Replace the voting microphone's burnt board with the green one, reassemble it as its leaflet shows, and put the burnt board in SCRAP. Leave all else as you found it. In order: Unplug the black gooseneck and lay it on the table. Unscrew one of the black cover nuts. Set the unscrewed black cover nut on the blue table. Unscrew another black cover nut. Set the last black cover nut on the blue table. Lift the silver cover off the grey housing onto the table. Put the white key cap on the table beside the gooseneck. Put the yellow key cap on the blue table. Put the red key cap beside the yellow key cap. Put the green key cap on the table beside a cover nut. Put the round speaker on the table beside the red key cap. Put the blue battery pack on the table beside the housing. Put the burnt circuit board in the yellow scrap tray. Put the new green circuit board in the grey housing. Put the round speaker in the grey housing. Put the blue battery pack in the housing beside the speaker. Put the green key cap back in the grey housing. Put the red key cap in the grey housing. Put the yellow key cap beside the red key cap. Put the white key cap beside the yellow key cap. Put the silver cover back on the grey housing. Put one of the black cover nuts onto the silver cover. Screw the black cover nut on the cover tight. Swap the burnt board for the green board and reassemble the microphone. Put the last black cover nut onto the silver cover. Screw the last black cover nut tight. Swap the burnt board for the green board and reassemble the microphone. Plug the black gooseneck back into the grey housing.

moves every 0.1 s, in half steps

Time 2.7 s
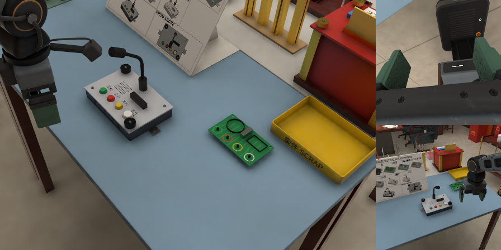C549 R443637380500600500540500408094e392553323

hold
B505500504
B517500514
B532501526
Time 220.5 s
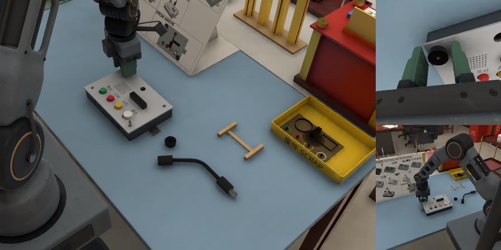C549 R468685459500600500562500422036e451574404

R500500500500392500500
R500500500500392500500
R500498500500392500500
R500498500500392500500
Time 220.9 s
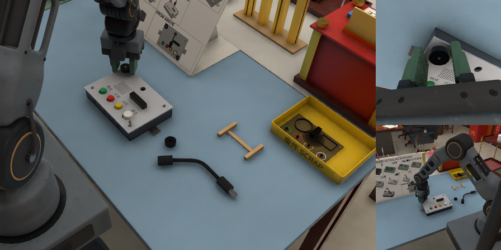C549 R468685459499600500600501492036e451574404

R502500501500390500500
R502500501501390498500
R500500500501392498500
R498500499500390500500
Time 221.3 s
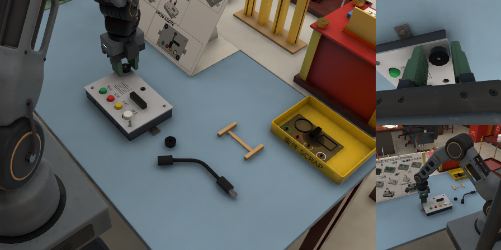C549 R468685459500600500572500569036e451574404

R500500500500390500500
R500500500500392500500
R501500498500392500500
R500500500500392500500
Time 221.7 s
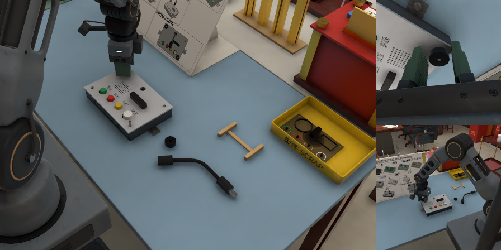C549 R468685459499600500498500600036e451574404

R500500500501390498500
R500500500501390498500
R500500500500398500500
R500500500500438500500
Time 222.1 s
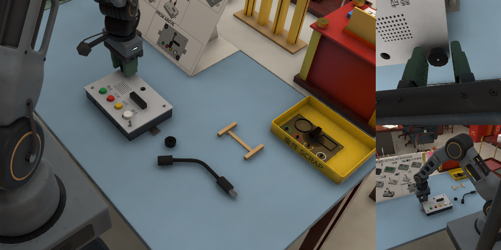C549 R468685459500600500429500570036e451574404

hold
R500498500500498500500
R500500500500500500464
hold
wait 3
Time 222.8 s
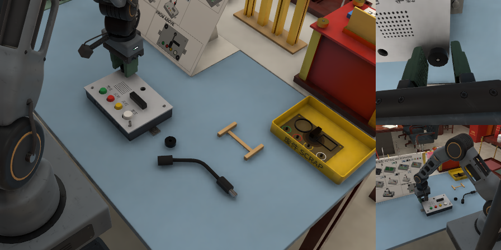C549 R468685459500600500426500568036e451574404

hold
hold
hold
hold
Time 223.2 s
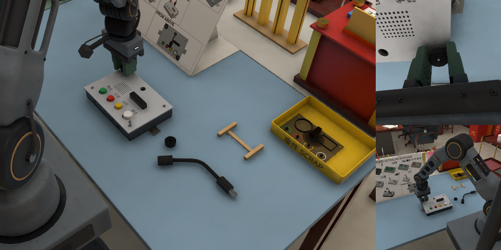C549 R469685459500600500426500568025e451574404

hold
R500498500500508500500
R500498500500546500500
R500498500500588500500
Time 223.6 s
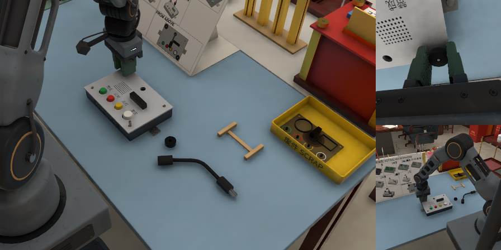C549 R468685459500600500445500584025e451574404

R500498500500606500500
R500498500500608500500
R500498500500608500500
R501498498500608500500
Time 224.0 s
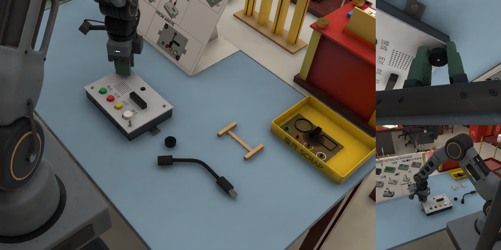C549 R468685460500600500514500599025e451575404

R501498498500610500500
R501498498502610501500
R501498498500608500500
R499498497500608500500
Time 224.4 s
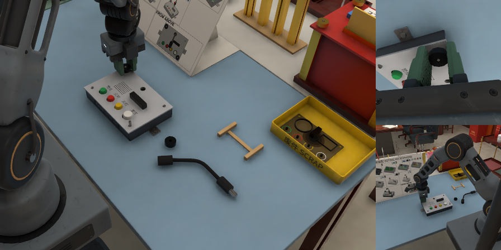C549 R469685460500600500588500547025e451575404

R500498496500608500500
R500498496500610500500
R500498496500610500500
R498498495500610500500
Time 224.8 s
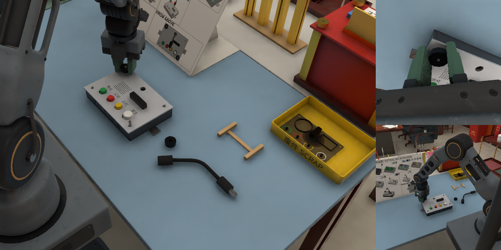C549 R469685460500600500594500466025e451575404

R497498497500608500500
R497498497500608500500
R497498497500610500500
R497498497500610500500
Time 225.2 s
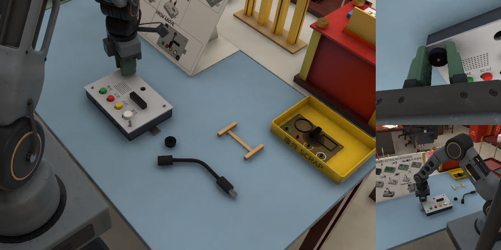C549 R469685460500600500538500407025e451575404

R497498497500608500500
R496498499500608500500
R496498499500610500500
R496498499502608501500
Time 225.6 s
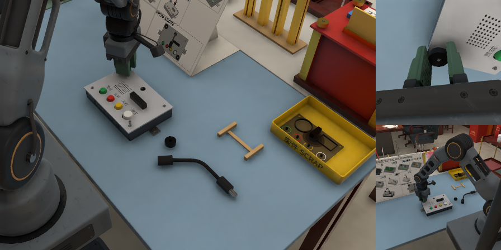C549 R469686459500600499458500409025e451575404

R496498499502608501500
R496498500502610501500
R496498500500610500500
R497498501500600500500
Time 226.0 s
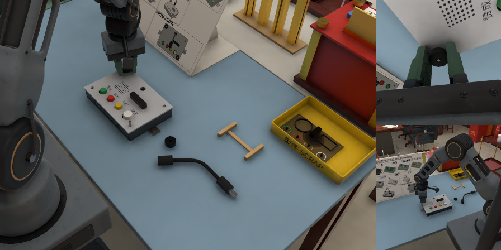C549 R469686459500600499405500469025e451575404

R497498501502562501500
R497498501502522501500
hold
R497498501500500500500
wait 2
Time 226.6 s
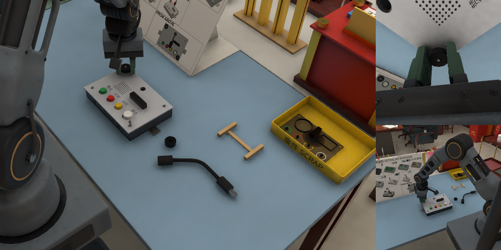C549 R469686459500600499401500488025e451575404

R497498501500498500515
R497498501500498500511
hold
hold
hold
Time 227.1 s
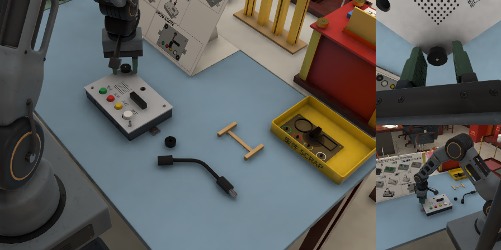C549 R468685459500600499401500488040e451574404

hold
R500500500500492500500
R500500500500454500500
R500500500500414500500
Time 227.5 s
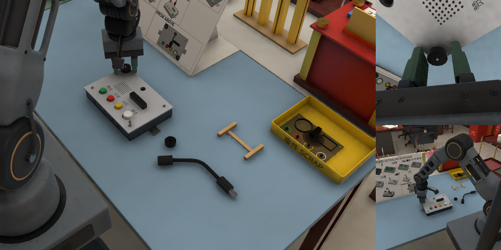C549 R468685459500600499404500472036e451575404

R500498500500396500500
R500498500500392500500
R500500500500390500500
R500500500500390500500
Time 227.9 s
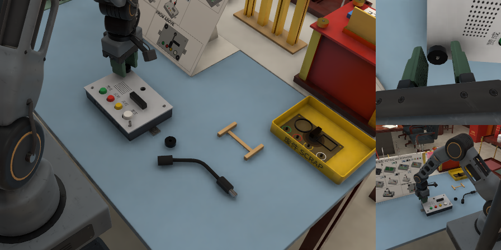C549 R468685459500600500454500411036e451574404

R501500498500392500500
R501500498500392500500
R500500500500392500500
R500500500500390500500
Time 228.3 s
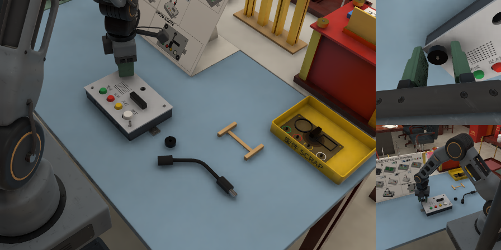C549 R468685459500600500535500406036e451574404

R500500500500390500500
R500500500500392500500
R500500500500392500500
R500500500500392500500
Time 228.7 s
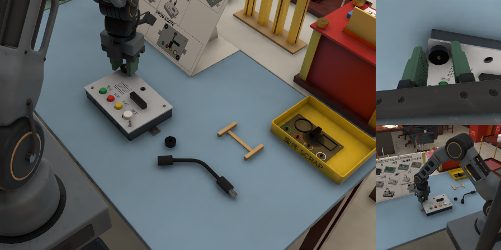C549 R468685459500600500593500462036e451574404

R500500500500390500500
R500500500500392500500
R500500500500392500500
R500500500500390500500
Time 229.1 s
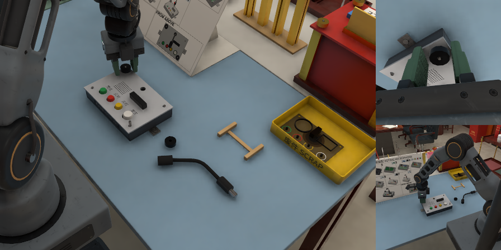C549 R468685459499600500590501543036e451574404

R502500501501390498500
R502500501501390498500
R501498498500392500500
R498498499500392500500
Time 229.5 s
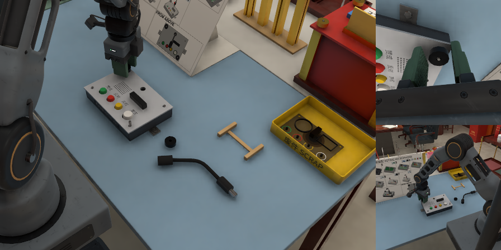C549 R469685459500600500528500596036e451574404

R500500500500392500500
R500500500500392500500
R500500500500392500500
R500500500501398498500
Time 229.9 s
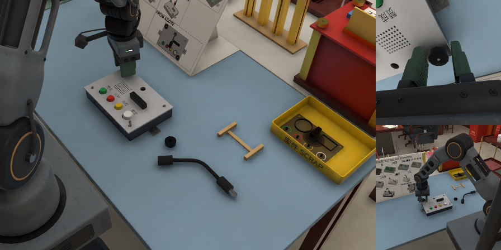C549 R468685459500600500448500586036e451574404

R500500500500438500500
R500500500500478500500
hold
R500500500500502500464
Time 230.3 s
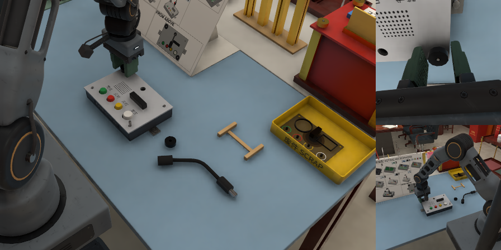C549 R469685459500600500426500567036e451574404

hold
hold
hold
hold
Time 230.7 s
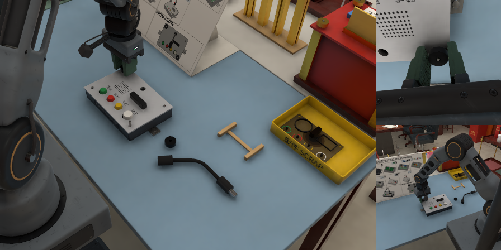C549 R469685459500600499427500568026e451574404

hold
R500500500500506500500
R500500500500546500500
R500500500500588500500
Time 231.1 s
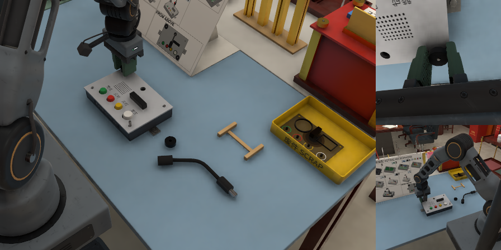C549 R469685459500600500438500578025e451574404

R500500500500604500500
R500500500500608500500
R500500500500610500500
R501500498500610500500
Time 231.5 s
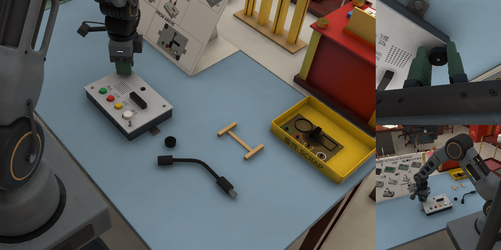C549 R469685459500600500515500599025e451575404

R501498498500608500500
R501498498500608500500
R499498497500608500500
R499498497500608500500
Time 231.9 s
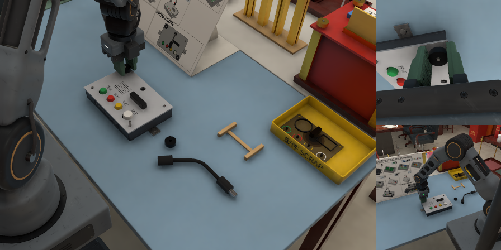C549 R469685460500600500583500556025e451575404

R499498497500610500500
R499498497500610500500
R499498497500608500500
R499498497500608500500
